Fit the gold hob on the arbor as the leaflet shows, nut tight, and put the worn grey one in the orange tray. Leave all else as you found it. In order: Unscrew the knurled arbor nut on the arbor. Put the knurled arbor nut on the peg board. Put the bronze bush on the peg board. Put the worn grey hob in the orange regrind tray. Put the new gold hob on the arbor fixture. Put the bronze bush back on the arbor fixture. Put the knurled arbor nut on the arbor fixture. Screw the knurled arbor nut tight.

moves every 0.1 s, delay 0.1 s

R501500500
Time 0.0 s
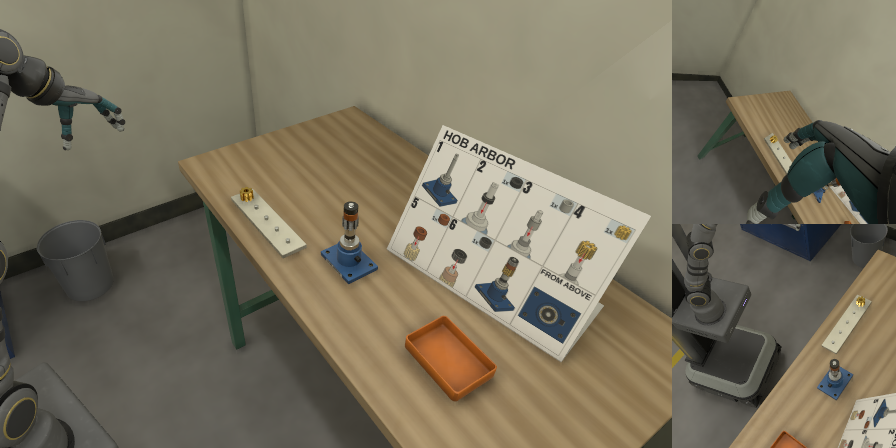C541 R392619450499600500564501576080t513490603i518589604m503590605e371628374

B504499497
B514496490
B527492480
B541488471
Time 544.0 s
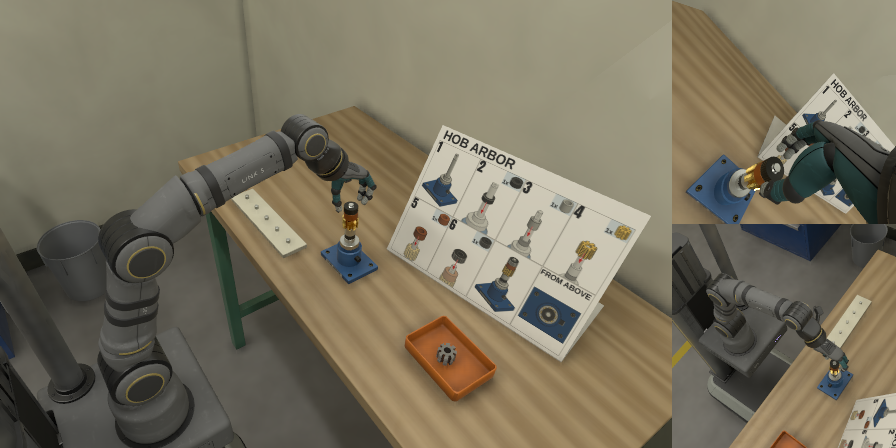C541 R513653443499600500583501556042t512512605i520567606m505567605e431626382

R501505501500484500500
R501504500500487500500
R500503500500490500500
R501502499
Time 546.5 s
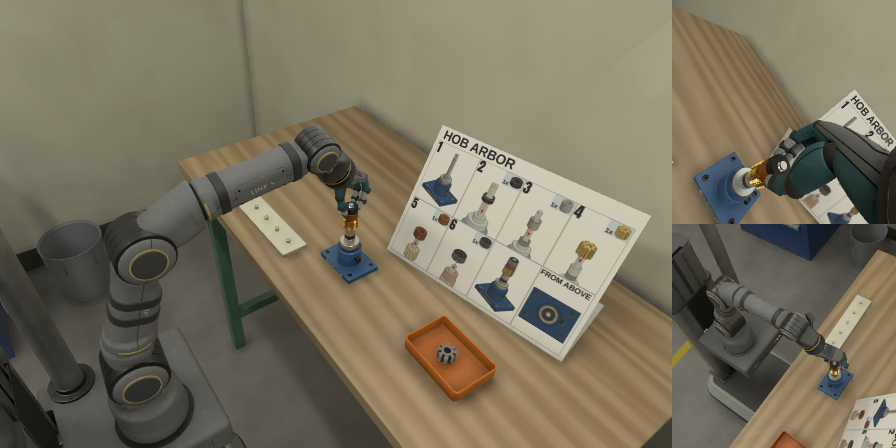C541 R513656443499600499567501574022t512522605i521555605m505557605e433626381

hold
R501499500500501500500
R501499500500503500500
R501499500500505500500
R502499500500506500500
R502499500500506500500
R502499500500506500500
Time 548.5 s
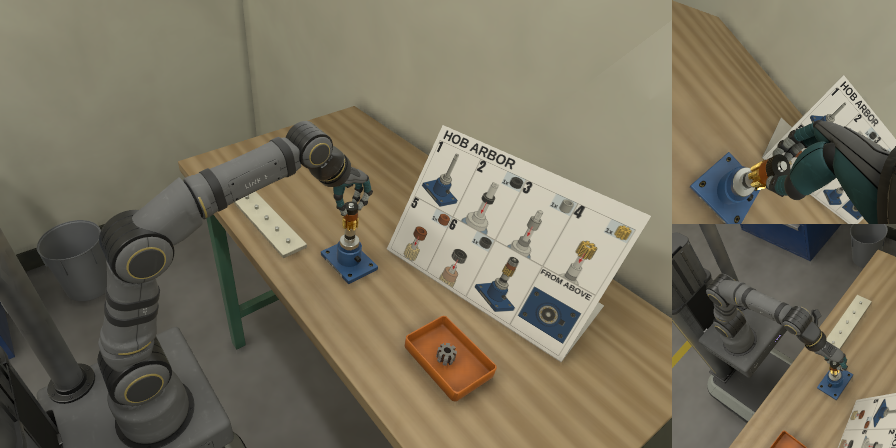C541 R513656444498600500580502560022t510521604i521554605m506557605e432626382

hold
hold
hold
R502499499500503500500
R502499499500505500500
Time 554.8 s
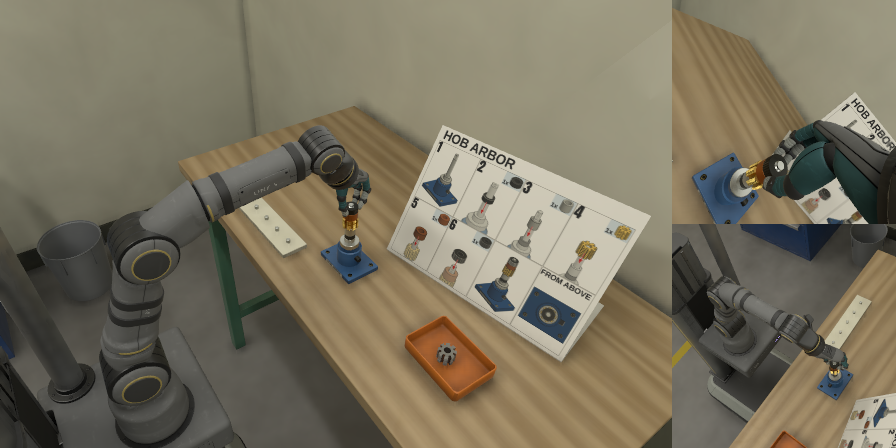C541 R514655443499600500565501576023t513520605i520556605m505555605e434626381

Ri498486495m499486493
Rt503529489
Rm499486494
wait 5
R501499500500504500500
R501499499500508500500
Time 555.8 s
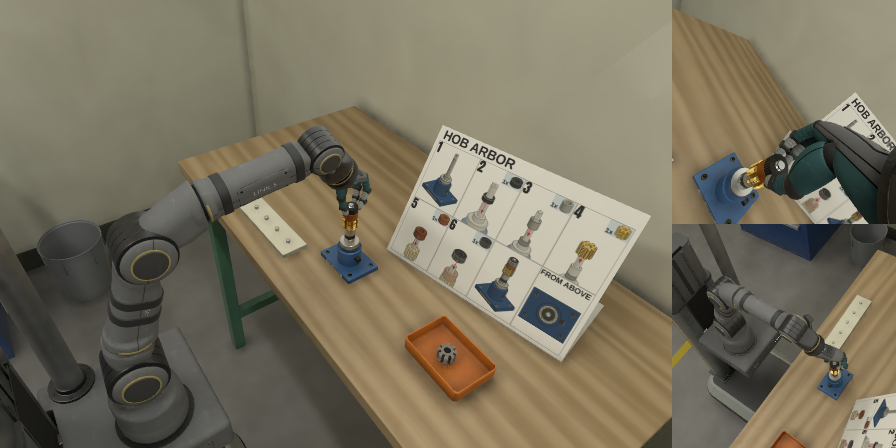C541 R514655443499600500565501576021t512521605i520556605m504554605e434626381

R501499499500511500500
R501500499500512500500
R501500499500512500500
R501500499500511500500
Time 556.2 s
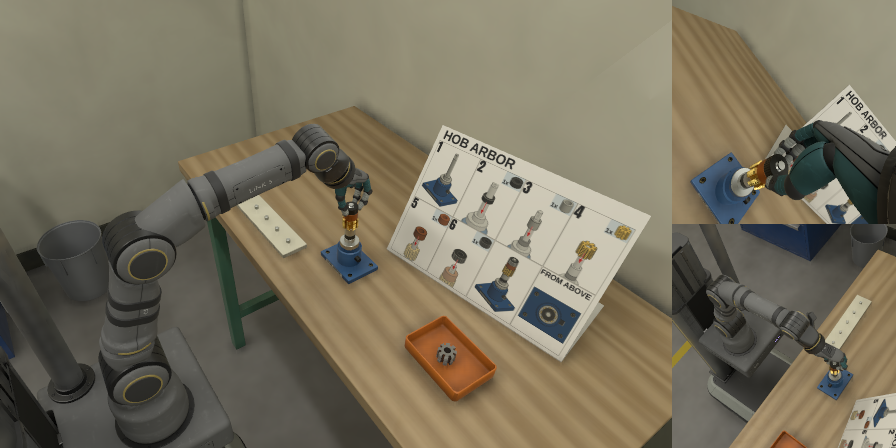C541 R514655443499600500573501568021t510521604i520555605m504555605e432626381

R501500499500508500500
hold
hold
Rt508529489
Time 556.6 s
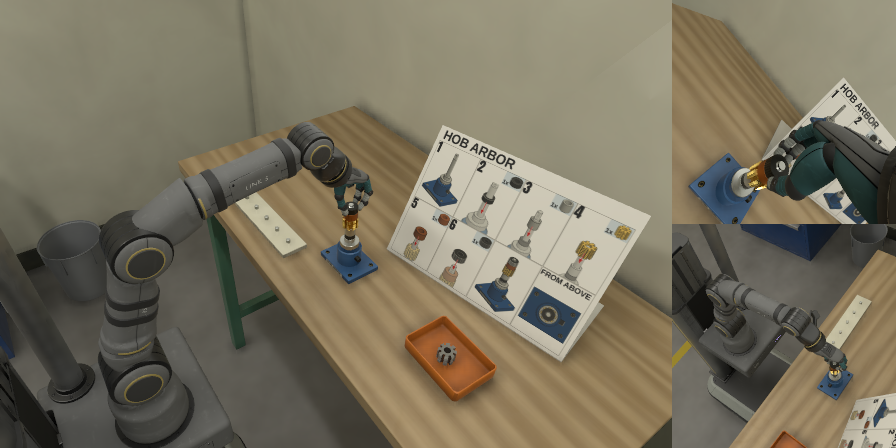C541 R513655443499600500579501562021t509521604i520555605m504555605e431626381

hold
R501500498500501500500
R501500498500505500500
R502500498500508500500t509529489
R502500498499511500500
R502500498499511500500
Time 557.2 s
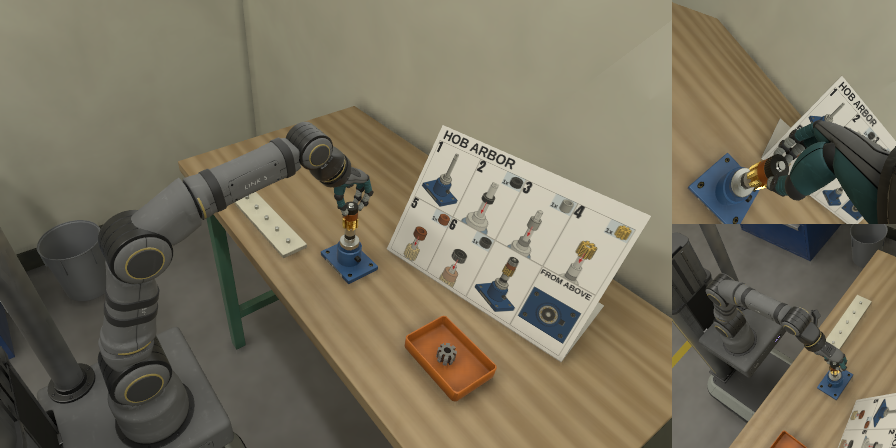C541 R514655443499600501581501559021t509521604i520555605m504555605e431626381

R501500499500509500500
Rt509529489i497486496
hold
hold
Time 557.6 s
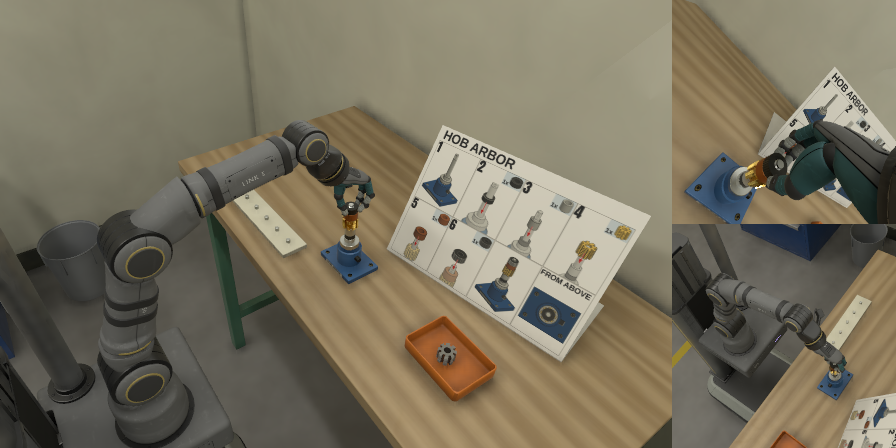C541 R514655443499600500587501550020t510522604i520556605m504553605e431626381

hold
Rt510529488i498485494
R501500500500502500500
R501500501500506500500
R500500501500510500500
R500500501500512501500
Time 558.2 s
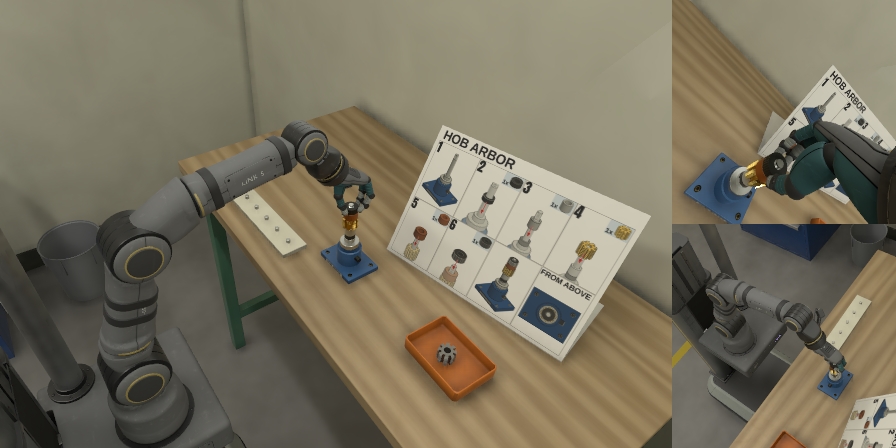C541 R514655443499600500588501547020t510522604i520556605m504553605e431626382

R500500500500510500500
R501500500500507500500
hold
hold
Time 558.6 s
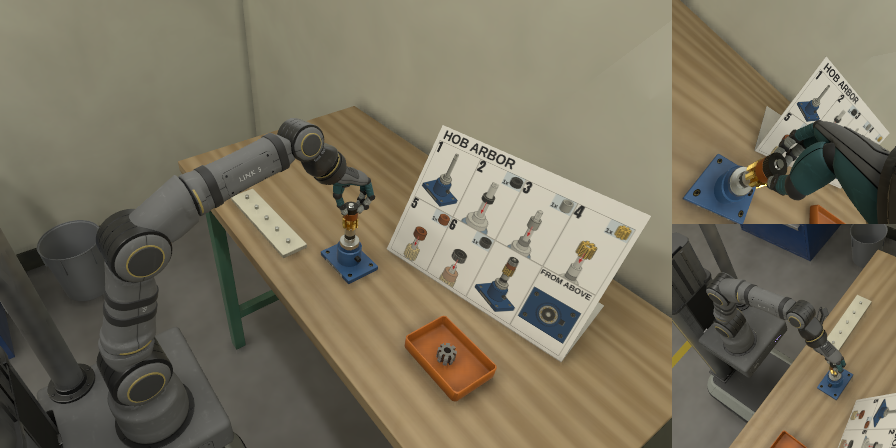C541 R514655443499600501592501538019t509522604i521556605m504553605e430626382

Rt512529488i497484495
hold
R500500501500502501500t513536482i497480493m500485493
R500500501500506501500t513538480i496479492m500484492
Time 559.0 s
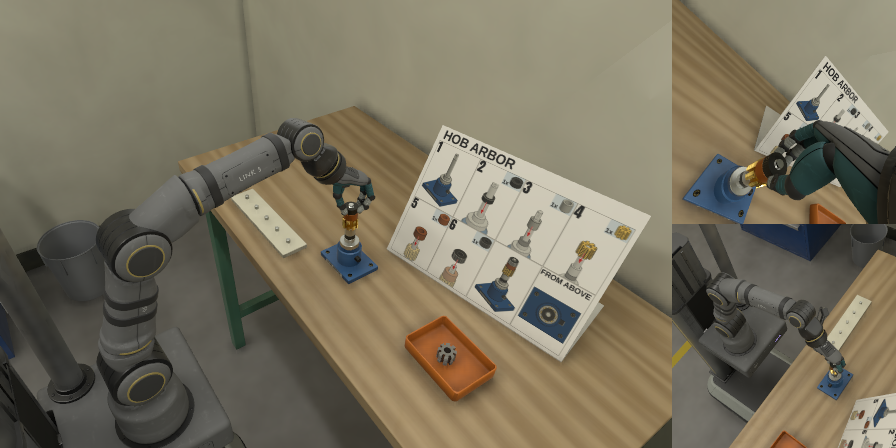C541 R514655442499600501593501538019t509522604i521556605m504553605e430626382

R500500502500509500500i496478491
R500500502500511500500
R500500502500509500500
R500500503500506500500
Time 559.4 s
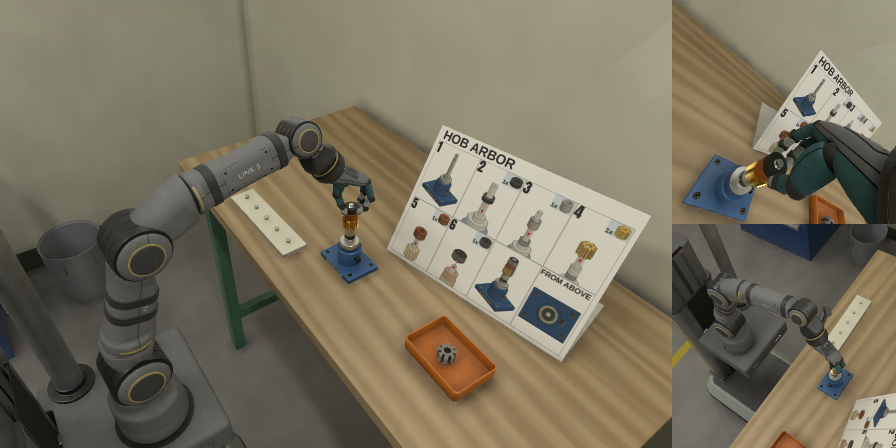C541 R514655442499600501596501529017t509523604i522555605m503552604e431626383

R500500503500503500500t515537479i494477490
hold
hold
R500500504500504500500
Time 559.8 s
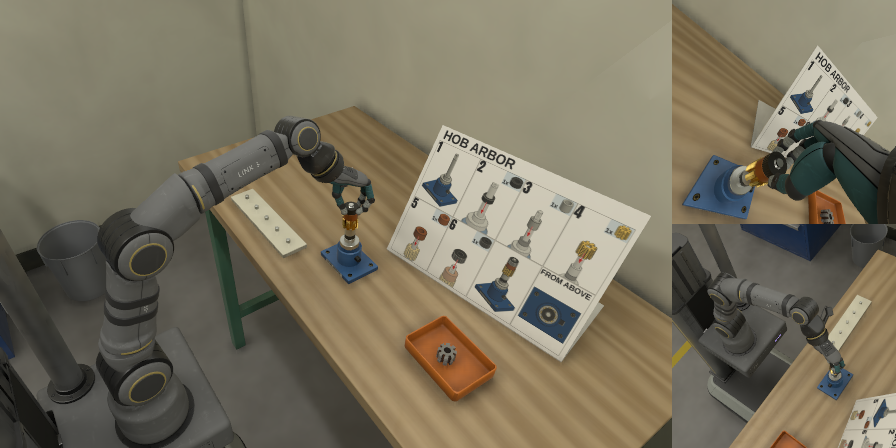C541 R514655442499600501597501526017t509524604i522556605m502551604e431626383

R500500504500507500500
R500500504500510500500
R500500505500511500500
Rt517538479i494476489
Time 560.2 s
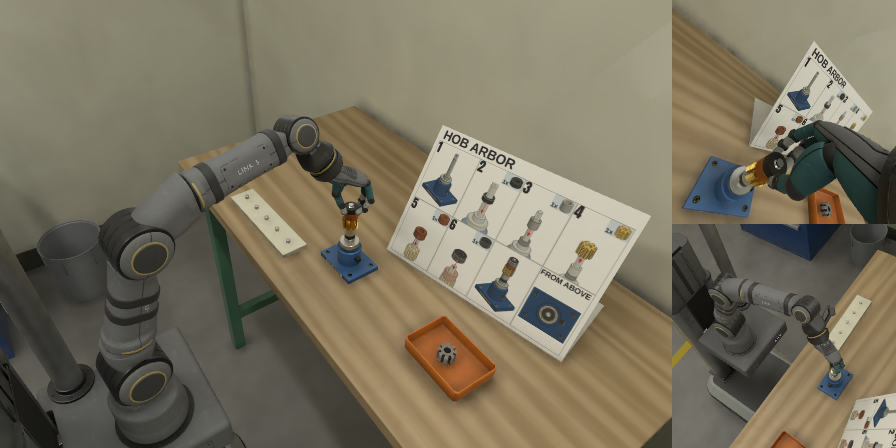C541 R514655442499600500598501519017t508524603i522556605m502551604e431626384

hold
hold
Rt518538479i493475489
hold
